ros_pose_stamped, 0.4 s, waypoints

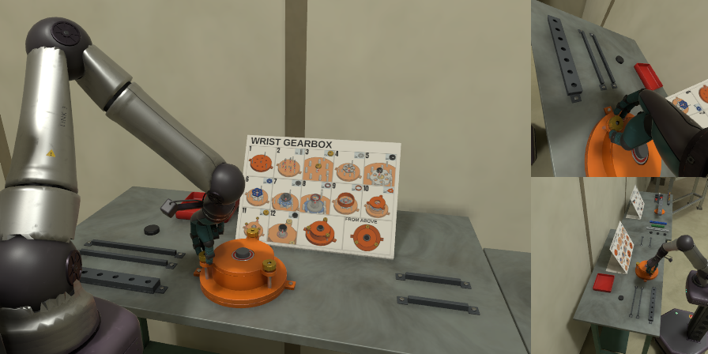R 431 -66 87, 0 -1 -100, 72 69 0, 30, tips 15 23 124, 24 68 125, 7 69 125, -10 40 61, -22 40 55. Base. Camera -298 -445 586, 89 29 -36, 30 -95 -1
pose: {position: {x: 0.4311, y: -0.0659, z: 0.0872}, orientation: {x: 0.392, y: 0.920, z: -0.003, w: 0.003}}
gripper: {position: 0.0302}
thumb: {thumb_x: 0.0145, thumb_y: 0.0234, thumb_z: 0.1245}
index: {index_x: 0.0237, index_y: 0.0685, index_z: 0.1251}
middle: {middle_x: 0.0067, middle_y: 0.0688, middle_z: 0.1249}
ring: {ring_x: -0.0097, ring_y: 0.0401, ring_z: 0.0613}
little: {little_x: -0.0217, little_y: 0.0397, little_z: 0.0552}
base: {forward: 0.0000, left: 0.0000, turn_left: 0.000}

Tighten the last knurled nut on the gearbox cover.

pose: {position: {x: 0.4294, y: -0.0666, z: 0.0867}, orientation: {x: -0.127, y: 0.992, z: 0.001, w: -0.001}}
gripper: {position: 0.0304}
thumb: {thumb_x: 0.0143, thumb_y: 0.0246, thumb_z: 0.1243}
index: {index_x: 0.0237, index_y: 0.0690, index_z: 0.1250}
middle: {middle_x: 0.0066, middle_y: 0.0688, middle_z: 0.1249}
ring: {ring_x: -0.0097, ring_y: 0.0401, ring_z: 0.0642}
little: {little_x: -0.0208, little_y: 0.0393, little_z: 0.0578}
